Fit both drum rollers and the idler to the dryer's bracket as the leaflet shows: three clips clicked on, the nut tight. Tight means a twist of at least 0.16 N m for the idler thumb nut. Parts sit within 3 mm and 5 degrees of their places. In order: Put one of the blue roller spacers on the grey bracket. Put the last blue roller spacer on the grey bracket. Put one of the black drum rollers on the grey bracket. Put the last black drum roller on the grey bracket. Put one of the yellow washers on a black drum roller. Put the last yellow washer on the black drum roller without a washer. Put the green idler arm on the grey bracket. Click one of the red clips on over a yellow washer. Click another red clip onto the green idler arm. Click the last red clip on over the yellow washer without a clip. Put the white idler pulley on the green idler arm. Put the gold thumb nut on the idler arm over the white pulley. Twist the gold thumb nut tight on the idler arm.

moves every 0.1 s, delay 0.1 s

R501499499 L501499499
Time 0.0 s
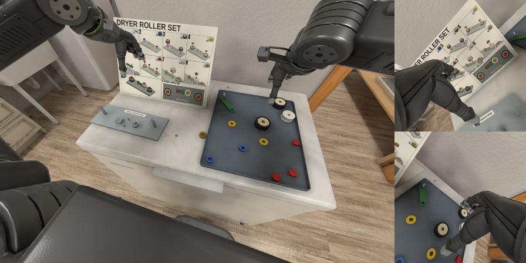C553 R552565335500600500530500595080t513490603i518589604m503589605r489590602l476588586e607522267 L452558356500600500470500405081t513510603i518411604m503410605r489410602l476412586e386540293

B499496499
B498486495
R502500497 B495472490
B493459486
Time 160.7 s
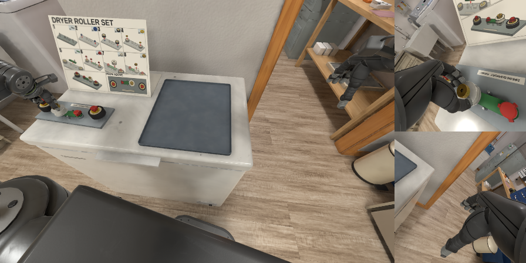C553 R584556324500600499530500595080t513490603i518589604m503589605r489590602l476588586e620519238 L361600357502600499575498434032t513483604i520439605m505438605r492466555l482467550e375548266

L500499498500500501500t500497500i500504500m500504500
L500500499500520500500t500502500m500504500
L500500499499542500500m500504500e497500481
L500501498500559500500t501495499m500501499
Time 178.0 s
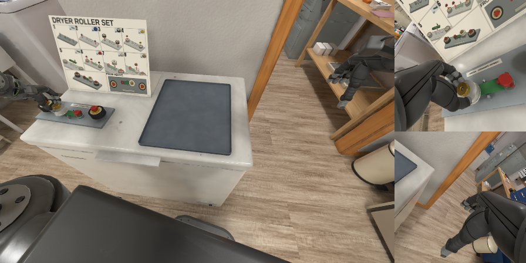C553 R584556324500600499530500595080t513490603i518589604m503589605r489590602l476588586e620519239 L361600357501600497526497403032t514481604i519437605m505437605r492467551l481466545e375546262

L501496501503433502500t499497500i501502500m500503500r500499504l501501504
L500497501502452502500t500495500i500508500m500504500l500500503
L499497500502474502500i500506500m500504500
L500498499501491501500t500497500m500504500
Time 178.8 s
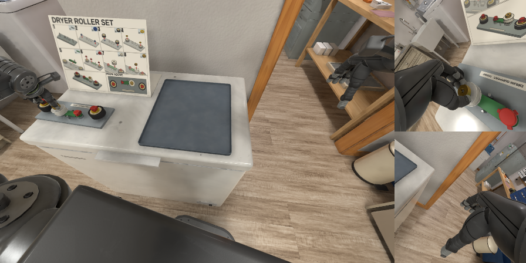C553 R584556324500600499530500595080t513490603i518589604m503589605r489590602l476588586e620519238 L361600357501600499572499431021t513477604i520444605m505443605r492466556l482467550e376545266

L500500498501567500500t501483495i499508498m500508497l501500498
L499500499502568500500t501485495l501500498
L498500500502569500500t501485495i499510497m499511497r500500498l501500498
L499500501502571499500r500500498
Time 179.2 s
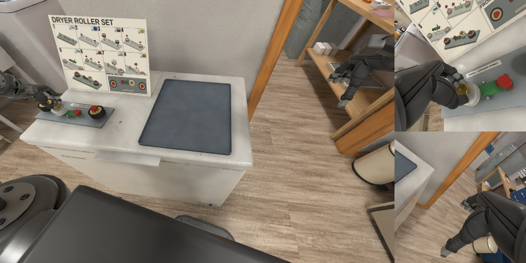C553 R584556324500600500530500595080t513490603i518589604m503589605r489590602l476588586e620519239 L361600357500600497507497400018t514474604i520445605m505443605r492466553l483467548e375545262

L500500501503570499500t500485495r500500498l500500498
L501499501503554498500r500500498l500500498
L501499501503532499500
Lt499483494r500500498l500499498
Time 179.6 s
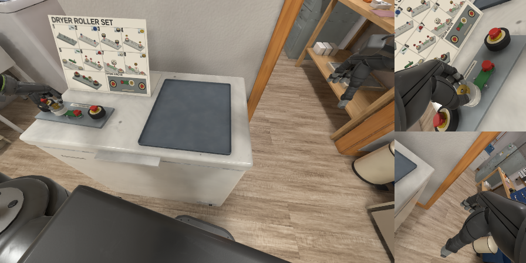C553 R584556324500600500530500595080t513490603i518589604m503589605r489590602l476588586e620519238 L361600357500600499442499418017t514475604i520446605m504445605r492466550l482467545e377549273

hold
hold
Lt499483494r500499499l500499499
hold
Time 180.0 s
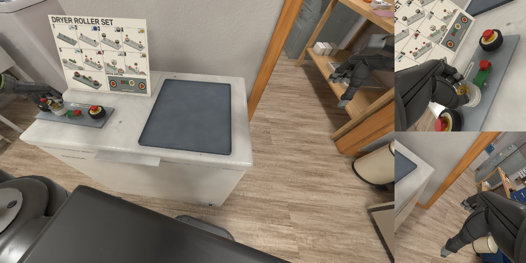C553 R584556324500600500530500595080t513490603i518589604m503589605r489590602l476588586e620519238 L361600357500600500437500423017t514475604i520446605m504445605r492466549l482466544e378550276

Lt499491497i499504499m500505498
L501500499500499500500t500499500i500501500m500501500r500501501l500501500
L500500499500488500500t500501500i500499500m500499500
L500500498499466500500t500501500i500498500m500498500
L500499498499446500500t500501500i500497500m500498500e491491457
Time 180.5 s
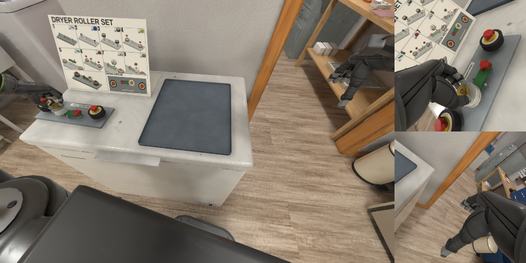C553 R584556324500600499530500595080t513490603i518589604m503589605r489590602l476588586e620519238 L361600357500600500439500421020t514477604i520446605m504444605r492466549l482466543e378550275

L501497497501435500500t500502500i500497500m500497500
L502494499503431500500t500505500i500495500m500495500r500500502l500500501
L503495500503431500500i500494500m501496500r500500503l500501504
L503495501503430501500t499504500i500496500m501498500l500500503e500493501
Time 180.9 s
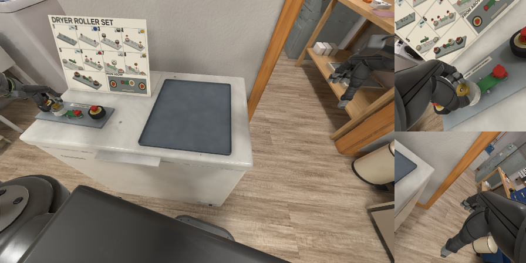C553 R584556324500600499530500595080t513490603i518589604m503589605r489590602l476588586e620519238 L360601357500600497499497400027t514479604i520441605m504440605r492467549l482466543e375546263

L502496501503429501500i500499500l500500502
L500496501503434502500t499496500i500504500m500504500r499499504l501500504
L499496501503454502500m500505500
L499497500501476502500i500504500m500505500r500500503
